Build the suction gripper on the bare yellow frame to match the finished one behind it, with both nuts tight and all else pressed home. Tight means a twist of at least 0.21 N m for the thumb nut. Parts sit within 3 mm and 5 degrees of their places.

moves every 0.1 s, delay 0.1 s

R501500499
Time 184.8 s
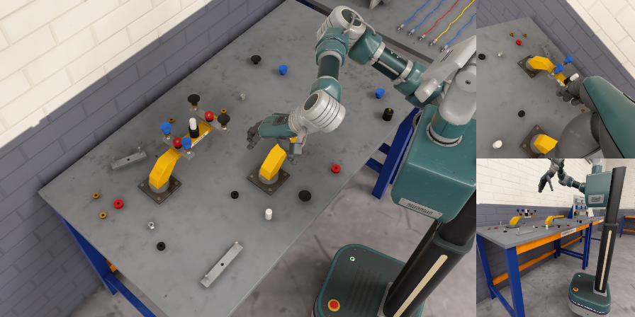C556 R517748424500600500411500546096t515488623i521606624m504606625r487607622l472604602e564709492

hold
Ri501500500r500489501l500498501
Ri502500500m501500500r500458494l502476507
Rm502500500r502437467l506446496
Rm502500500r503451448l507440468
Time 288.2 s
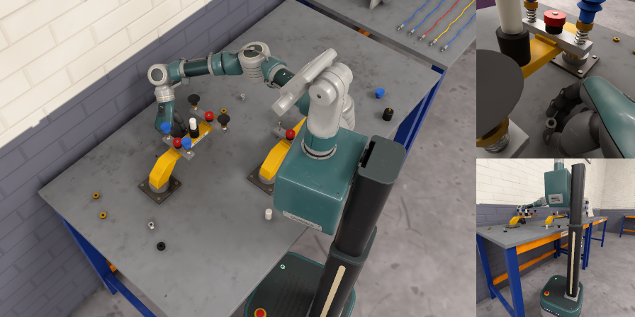C556 R450822494546587481462500407014t515533624i524562625m506561625r490540566l479539560e511760518

Rt500504500i500495500m500495500
Rt500501500i500499500m500499500
Rt500506498i499498499m500499499r500500499l500500499
Rt501511496i499496498m500497498r500500497l500500497
R500498499t501513496i499494498m500495498l501500497
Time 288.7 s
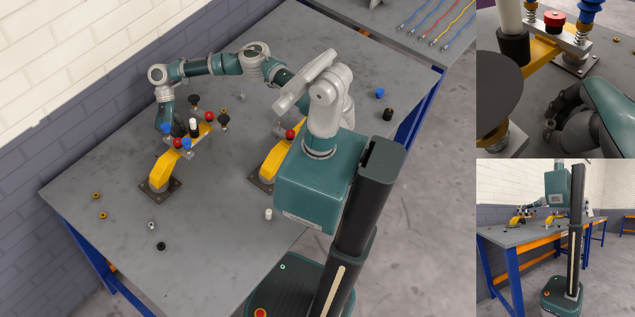C556 R450822494546587481462500407009t515534625i524559626m506558625r490540566l478539559e511760518

R499492499t501511496m499495497r500500497
R496483500t501510497m499493497r500500497l501501498
R492471502i498494498l501501498e493485497
R490461503r500500497l500500498e490480496
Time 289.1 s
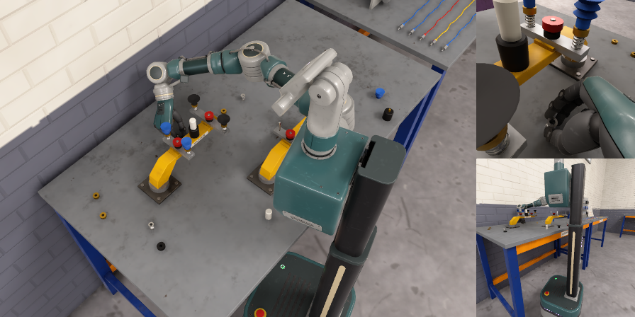C556 R448818495546587481462500407007t515536624i524559625m506558625r490540562l479540556e510757517

R492451502l500500498e493477498
R496445501m500494497r500501497l500500498e496476500
R499442500e498474501
R501443499t500510497r500501498l500501498
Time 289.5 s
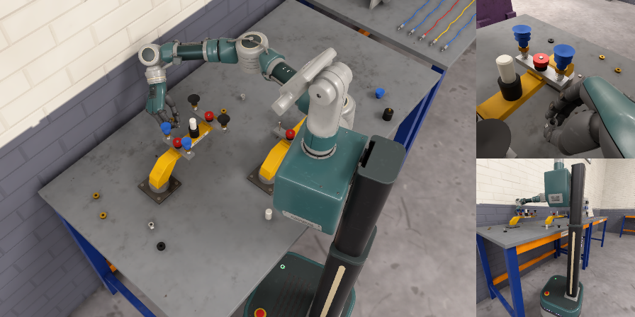C556 R445800496546587481462500407007t515536624i524559625m506558625r490540559l479540553e509749518

R504443501500503500500
R508445506500508500500e514476509
R517452518500514500500r499501499l500501499e528478517
R526461528500519500500e541484523
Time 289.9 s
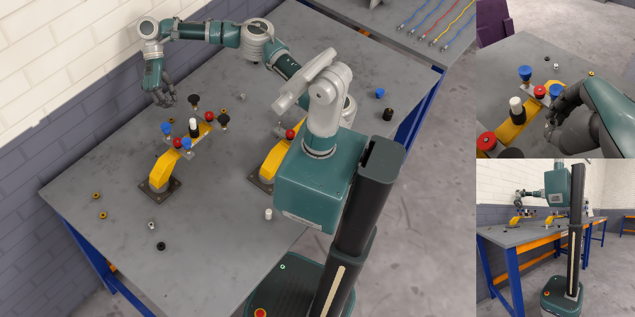C556 R447773498544587478455500411007t515536624i524559625m506558625r490541557l478541551e516736523

R534476537500522500500e551493526
R538490541500523500500r500502499e557501524
R539499542499524500500e558504520
R538502541499523499500e557505513
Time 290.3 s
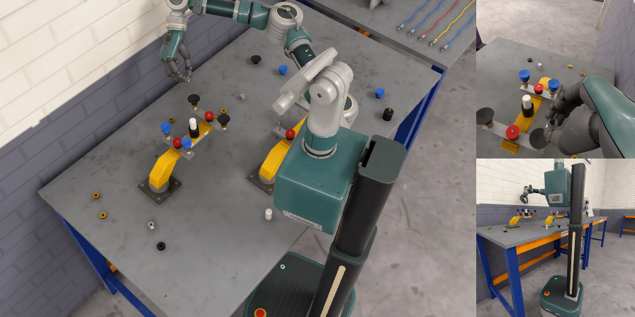C556 R459765512536587467432500427007t515536624i524559625m506558625r490542556l478542551e534734531

R535502538500519499500e546504508
R531501533500515500500
R523501525500510500500
R516502517501506500500
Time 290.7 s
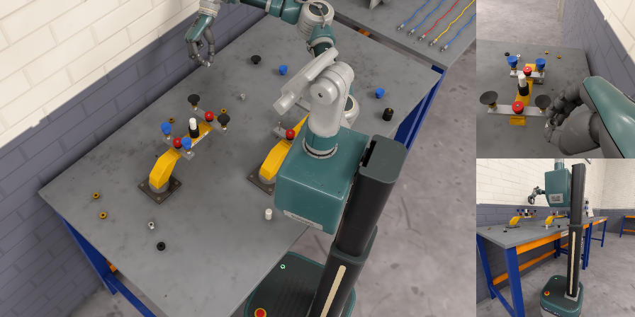C556 R474765528525587457414500449007t515536624i524559625m506558625r490543556l478542551e556736535

R508501507
R503499501
hold
hold
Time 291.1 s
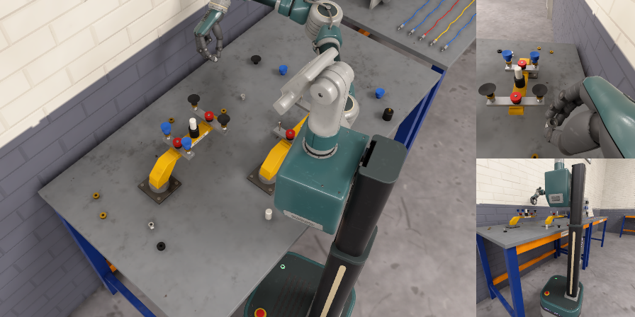C556 R478766533523587456411500454007t515536624i524559625m506558625r490543556l478542551e560737535

B499500500
B495503500
B487508500
B477514500
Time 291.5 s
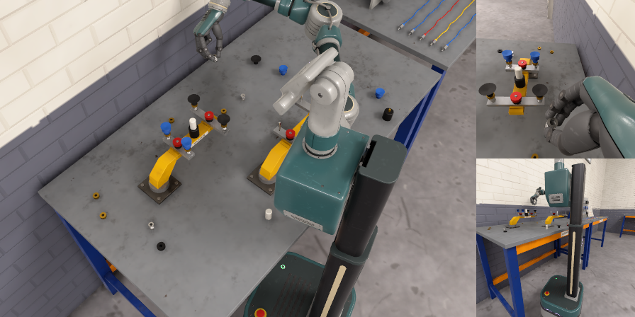C556 R478766533523587456411500454007t515536624i524559625m506558625r490543556l478542551e561737533

B468520499
B460525499
B454529499
B449532500
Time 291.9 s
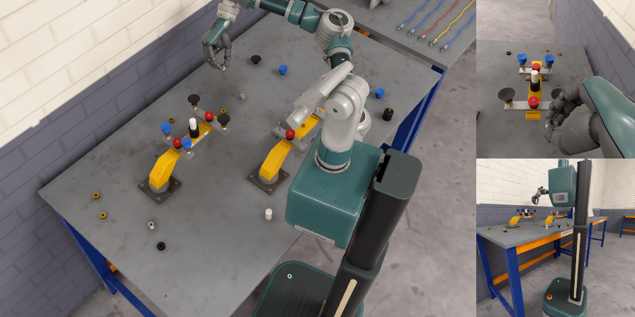C556 R488766518523587456411500454007t515536624i524559625m506558625r490543556l478542551e572737517

B445534500
B442536500
B442536499
Rt499509497m500493496 B443536499
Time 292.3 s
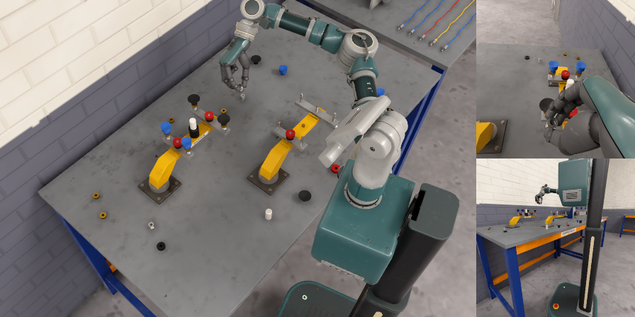C556 R500766497523587456411500454007t515536624i524559625m506558625r490543556l478542551e582737499

B446534499
B450532500
B455528500
B461524500
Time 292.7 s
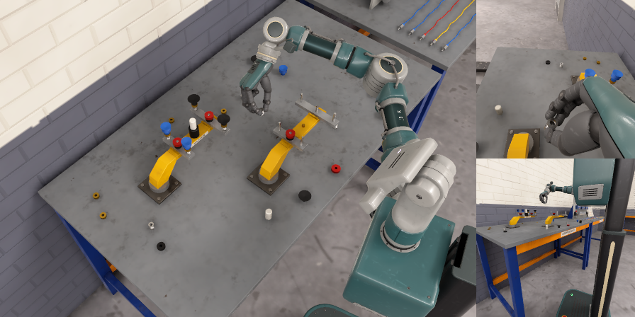C556 R515766474523587456411500454007t514535624i523558625m506558625r490543556l478542551e596737475

B469519500
B478514500
B488508500
hold
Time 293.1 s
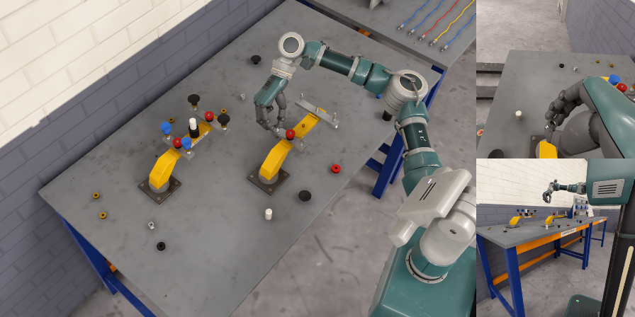C556 R523766459523587456411500454007t514535624i523558625m506558625r490543556l478542551e605737461

hold
hold
Rt501510497
R502498496500500500500
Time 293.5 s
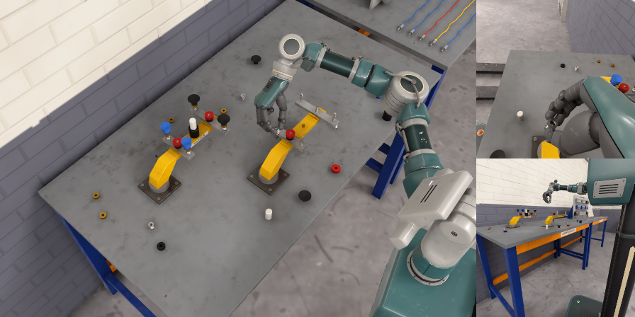C556 R523766459523587456411500454007t514535624i523558625m506558625r490543556l478542551e605737460

hold
hold
hold
R501502505500501500500
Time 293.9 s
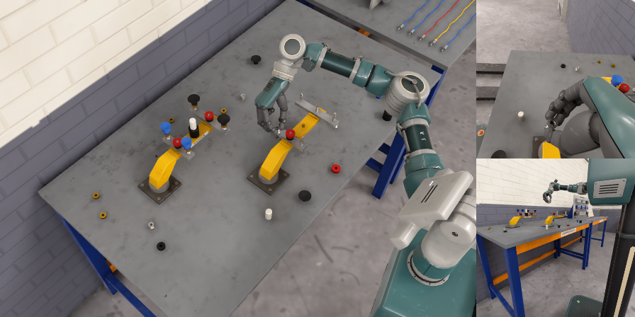C556 R524766459523587456411500454007t514535624i523558625m506558625r490543556l478542551e606737460

R502505513500503500500
R504509524500506500500
R505513532500510500500
R506516539500513500500
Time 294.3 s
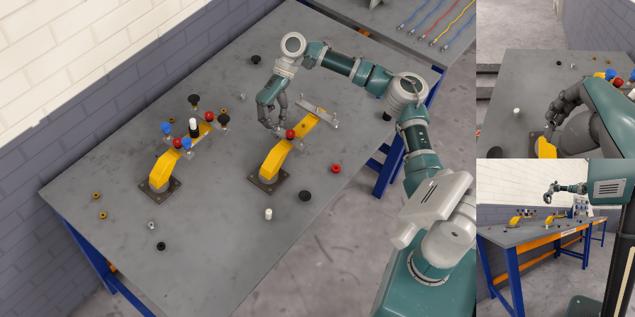C556 R524769467520586454408500460007t514535624i523558625m506558625r490543556l478542551e605738460

R506517543501515500500
R505517540501514500500
R505514535501512500500
R504511526500508500500e486502500
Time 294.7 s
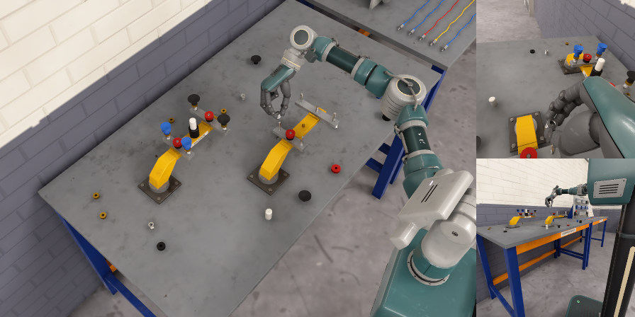C556 R526777484510586451402500479007t514535624i523558625m506558625r490543556l478542551e604741460

R503507517500504500500e487499498
R501503507
hold
R501499498501500500500
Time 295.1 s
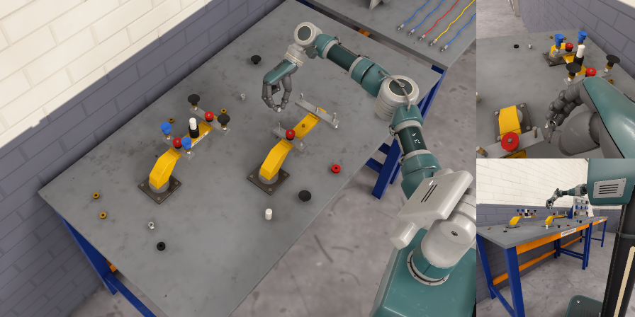C556 R527779491508586450401500485007t514535624i523558625m506558625r490543556l478542551e600740460

R501499498
R501500497
R501503492504500502500
R503506486507500504500
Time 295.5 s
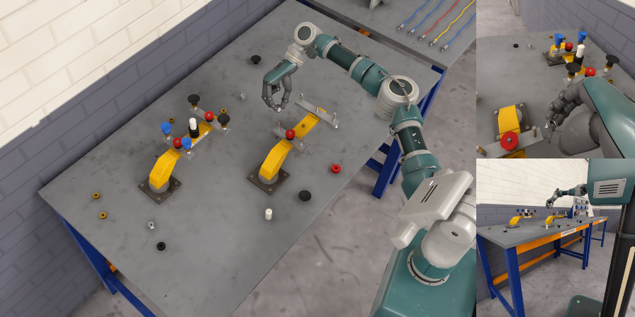C556 R527780491507587451401500485007t514535624i523558625m506558625r490543556l478542551e603741460

R505507483508501505500
R505507484508501505500
R503506487506500504500
R502504490505500503500
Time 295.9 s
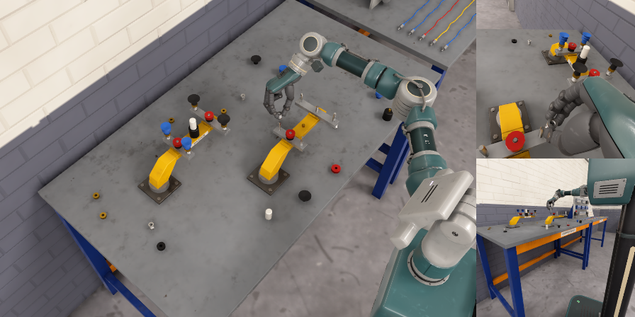C556 R528783486501592462401495485007t514535624i523558625m506558625r490543556l478542551e616742460

R501502494
R501500496
Rt502510498
hold
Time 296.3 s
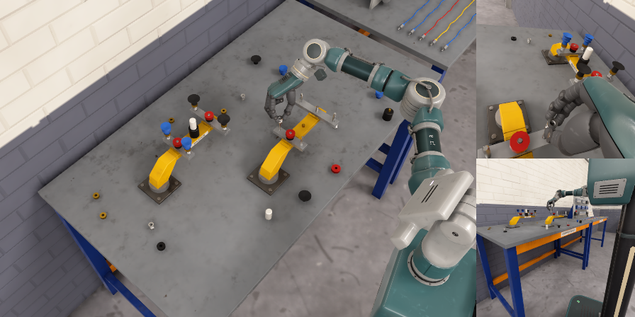C556 R528784484500593465401494485007t514535624i523558625m506558625r490543556l478542551e618742459

hold
R501500499
hold
R500502498
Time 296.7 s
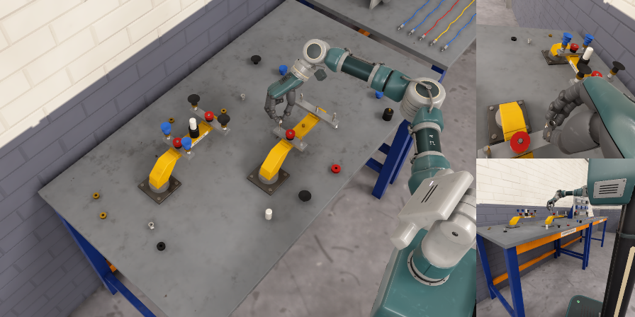C556 R529785484500593464401494485008t515535625i523558625m506558625r490543556l478542551e618742459

R500503498
R500503498
R500502498
R501501498
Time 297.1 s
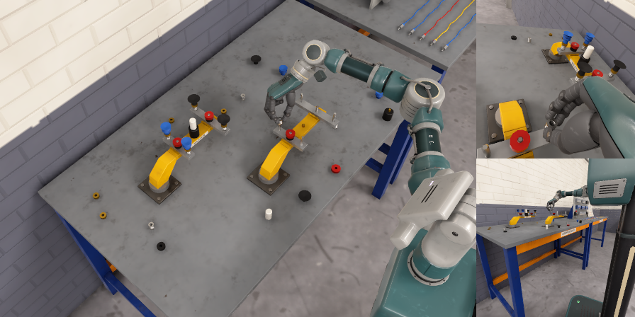C556 R528786484500593464401494485008t515535625i523558625m506558625r490543556l478542551e618742459

Rt500511496i500496499
hold
hold
R500504499
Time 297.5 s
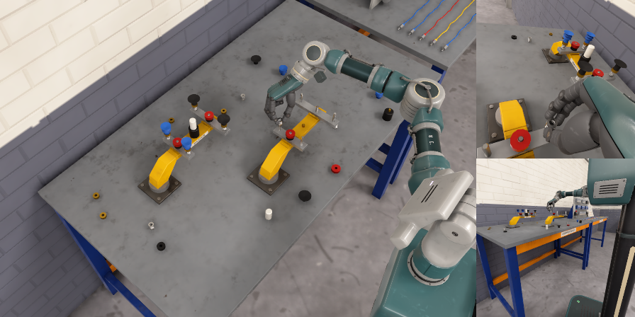C556 R529786484500593464401494485007t515536624i524558625m506558625r490543556l478542551e618743459

R500508499
R500510498
R501510498
R501511498
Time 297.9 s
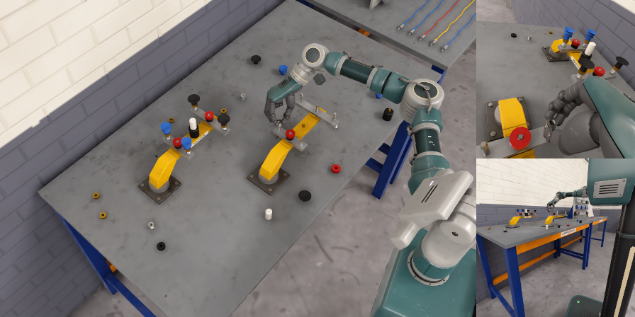C556 R528790484500593464401494485007t515536624i524558625m506558625r490543556l478542551e618744459

R500510499
R500508499
R501506498
hold
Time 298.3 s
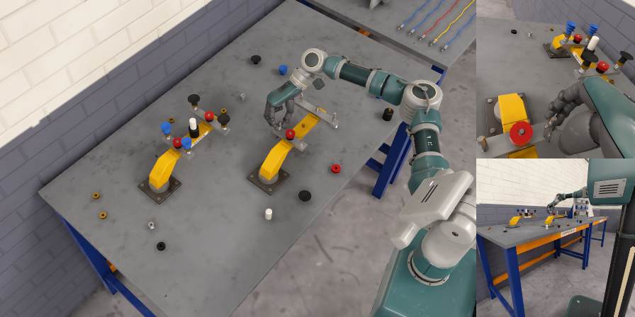C556 R528794484500593464401494485007t515536624i524558625m506558625r490543556l478542551e617745459

hold
hold
R500500499500499500500t500507498i499497499m500495498
Rt500502499i500499499m500498499
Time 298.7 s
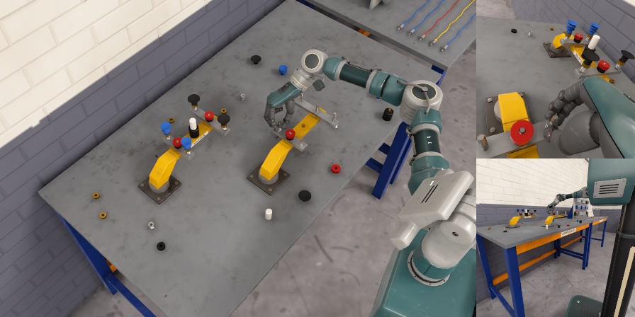C556 R529794484500593464401494485007t515536624i524558625m506558625r490543556l478542551e617745459

Rt500499500i500501500m500501500
Rt500499500i500501500m500502500
Rt500498500i500502500m500503500
R501498498t500498500i500503500m500503500
R501491498t500495500i500506500m500505500r500499501l500499501
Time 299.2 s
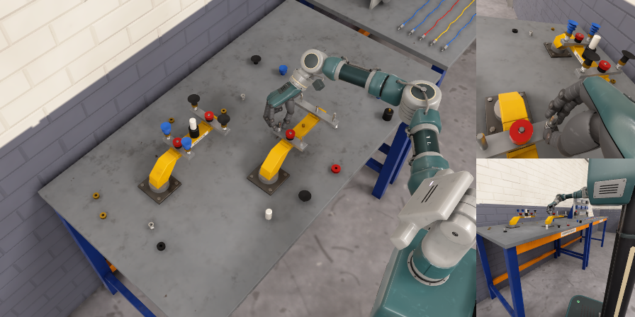C556 R528795484500593464401494484013t515533624i525561625m506561625r490543556l478542551e617745460

R500481498t500494500i500506500m500506500r500499502
R498470496501501500500i499504500r500498506l501498505
R493463492r500499504l501499504
R479468482502500500500r500497504l501499506e488489501
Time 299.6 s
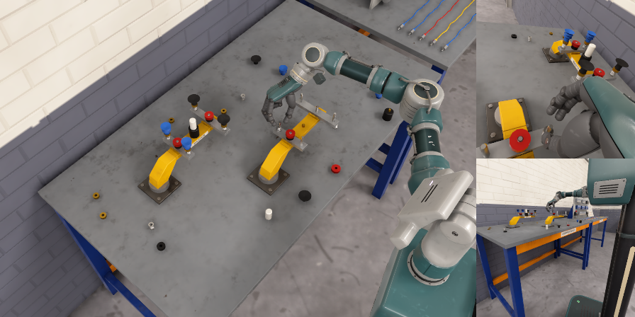C556 R527784483499594465401494485024t515527624i524566625m506567625r490541561l478540555e617742459

R463479471503500500500r500499505
R454490464504500500500l500499503
R453496463504500500500r500501503
R454499464505501500500l500500501
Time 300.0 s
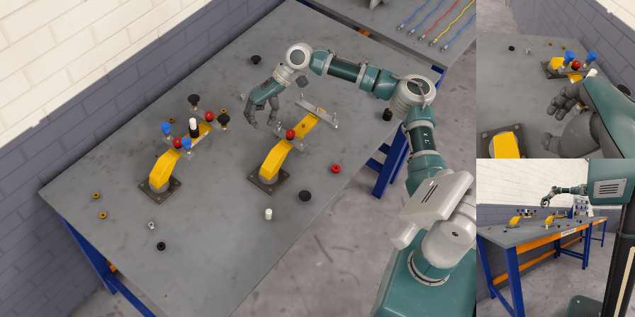C556 R512778472500595469401495485025t515527624i524567625m506567625r490540565l478539559e611740460

R455499464505501500500e468494499
R455500463505501501500e467490497
R454502463506501501500e465491495
R455507464506501500500
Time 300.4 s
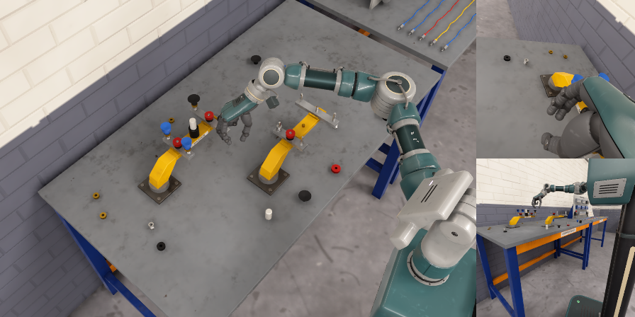C556 R489779456500597477401496486025t515527624i524567625m506567625r490540566l478539560e593736459

R455511465506500500500
R456517466506500501500
R457520466506501501500
R459524466506501500500e457500483
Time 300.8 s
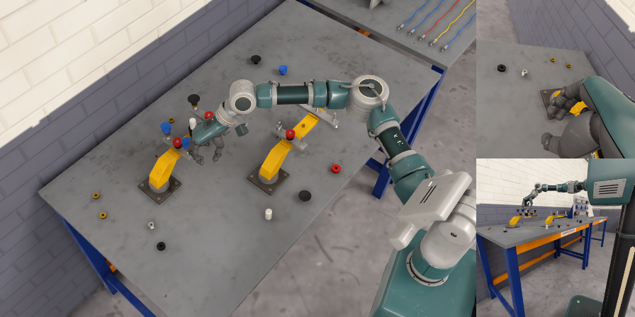C556 R470786442500599485401498486025t515527624i524567625m506567625r490540566l478539560e576736454

R460526467506501500500
R460527468506501501500
R460528469506501501500
R460528469505501500500
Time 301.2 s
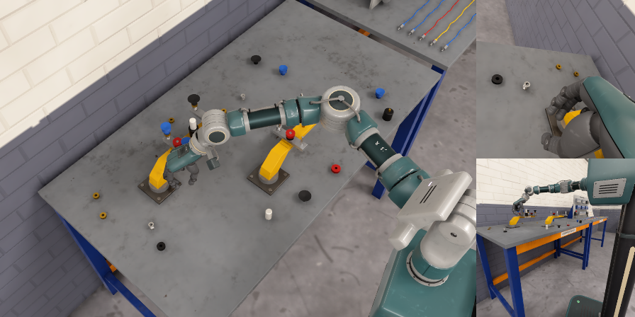C556 R452797430500600494401499487025t515527624i524567625m506567625r490540566l478539560e557738445

R461528469504500500500e457515465
R464526471504500501500e461514464
R469522475504501501500
R477517481
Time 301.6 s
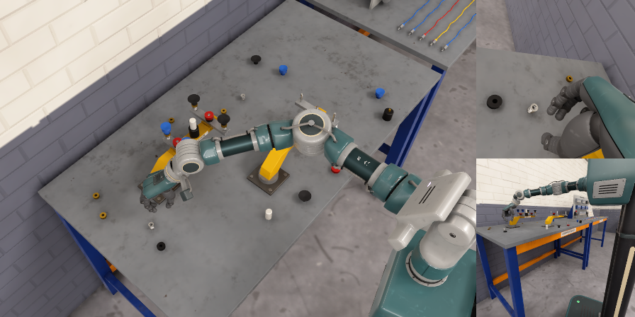C556 R436808418500600499401500487025t515527624i524567625m506567625r490540566l478539560e541743430

R485512487
R493505494
hold
hold
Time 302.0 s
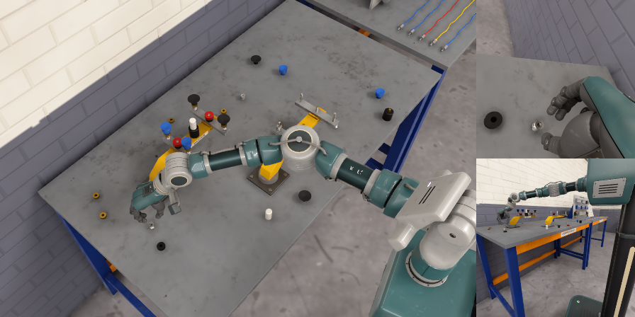C556 R432812415500600499401500487025t515527624i524567625m506567625r490540566l478539560e536746425

hold
hold
R501500498
hold
R501501499
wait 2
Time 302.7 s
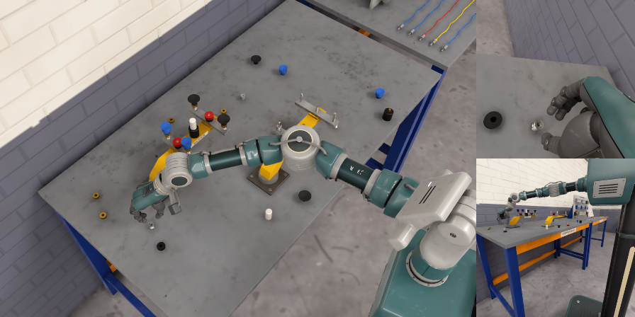C556 R432812415500600500401500487025t515527624i524567625m506567625r490540566l478539560e536747425

hold
R499500496
R497502494
R498509495
R500516497
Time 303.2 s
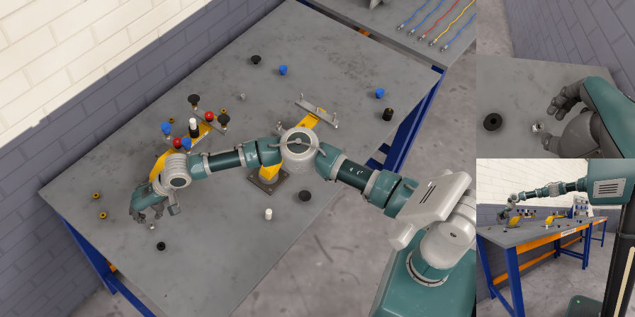C556 R431813414500600500401500487025t515527624i524567625m506567625r490540566l478539560e535748423

R501518499
R501516499
R501512499
R501508498
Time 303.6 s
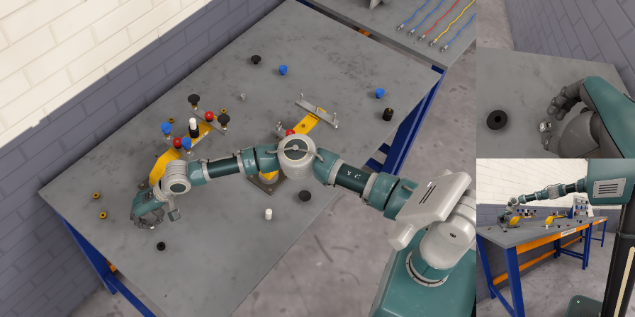C556 R431820414500600500401500487025t515527624i524567625m506567625r490540566l478539560e535753422

R501504498
hold
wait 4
R502498499
hold
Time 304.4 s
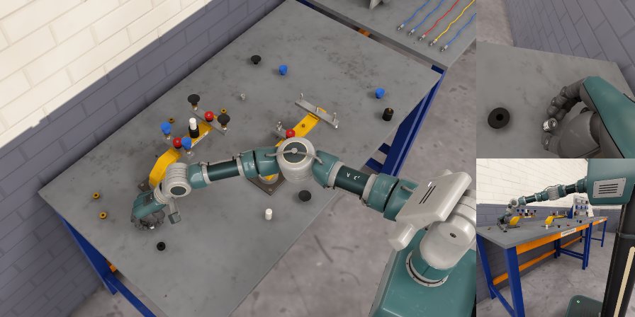C556 R431822414500600500401500487025t515527624i524567625m506567625r490540566l478539560e535754421

hold
hold
R501499498501499500500t500502500i500497500m500498500
Rt500505500i500495500m500496500
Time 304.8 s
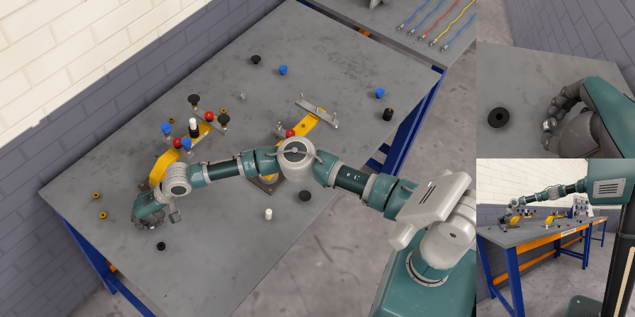C556 R431822414500600500401500487025t515527624i524566625m506567625r490540566l478539560e535753422

Ri500495500
Rt500504500i500495500m500496500
Rt500504500i500495500m500496500
Rt500504500i500495500m500496500
